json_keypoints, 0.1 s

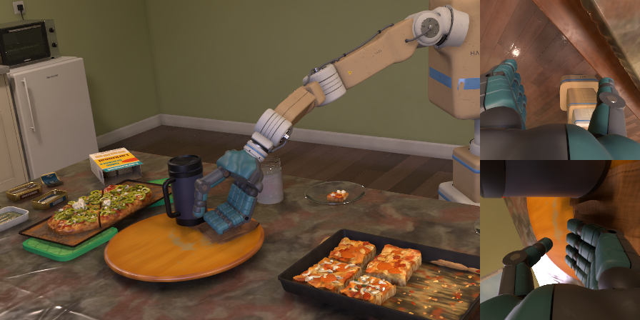R 433 -954 99, 18 -69 -70, -20 68 -71, 27, tips 0 -29 181, 43 24 184, 14 24 184, -14 24 184, -43 24 184. L 652 241 94, -2 0 -100, 0 -100 0, 156, tips 0 97 180, 43 -93 183, 14 -93 183, -14 -93 183, -43 -93 183. Camera 1952 -1021 728, -95 10 -31, 13 99 -9
{"right": {"points": [411.4, -871.4, 183.4, 437.6, -969.8, 115.6, 428.3, -937.8, 82.1], "thumb": [0.0, -29.1, 180.7], "index": [42.7, 23.9, 183.6], "middle": [14.2, 23.9, 183.6], "ring": [-14.2, 23.9, 183.6], "little": [-42.7, 23.9, 183.6]}, "left": {"points": [654.0, 240.9, 214.3, 651.7, 153.0, 94.0, 651.7, 329.4, 94.5], "thumb": [0.0, 96.6, 180.2], "index": [42.7, -93.4, 183.4], "middle": [14.2, -93.4, 183.4], "ring": [-14.2, -93.4, 183.4], "little": [-42.7, -93.4, 183.4]}}

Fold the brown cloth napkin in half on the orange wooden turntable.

{"right": {"points": [413.9, -874.2, 181.0, 438.9, -970.4, 111.0, 432.1, -943.4, 82.7], "thumb": [0.0, -23.1, 178.7], "index": [42.7, 21.9, 182.6], "middle": [14.2, 21.9, 182.6], "ring": [-14.2, 21.9, 182.6], "little": [-42.7, 21.9, 182.6]}, "left": {"points": [654.2, 240.7, 214.2, 651.8, 152.8, 94.0, 651.8, 329.2, 94.4]}}
